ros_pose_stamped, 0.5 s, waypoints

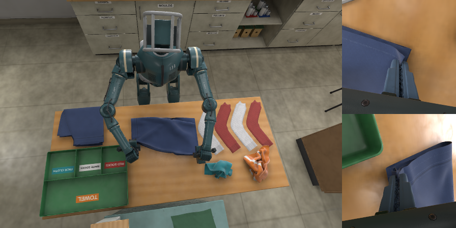R 471 -218 34, -62 0 -79, -79 0 62, 4. L 596 203 32, -23 0 -97, 97 0 -23, 3. Base. Camera 806 -107 1323, -37 12 -92, 12 99 8
right_pose: {position: {x: 0.4713, y: -0.2181, z: 0.0339}, orientation: {x: 0.667, y: -0.670, z: -0.230, w: 0.230}}
right_gripper: {position: 0.0042}
left_pose: {position: {x: 0.5962, y: 0.2031, z: 0.0320}, orientation: {x: -0.702, y: -0.703, z: 0.081, w: 0.080}}
left_gripper: {position: 0.0028}
base: {forward: 0.0000, left: 0.0000, turn_left: 0.000}

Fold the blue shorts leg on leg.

right_pose: {position: {x: 0.4612, y: -0.2189, z: 0.0519}, orientation: {x: 0.675, y: -0.678, z: -0.207, w: 0.205}}
right_gripper: {position: 0.0000}
left_pose: {position: {x: 0.5813, y: 0.2049, z: 0.0620}, orientation: {x: -0.702, y: -0.703, z: 0.081, w: 0.080}}
left_gripper: {position: 0.0047}
base: {forward: 0.0001, left: 0.0000, turn_left: 0.000}
